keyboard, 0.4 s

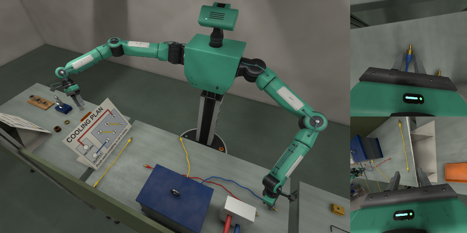R -618 783 815, 33 84 -43, -78 50 37, 50. L 536 1121 303, 25 93 -27, -71 -1 -71, 30. Base. Camera 1138, -1 74 67, 100 2 0

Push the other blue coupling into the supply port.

L> x30
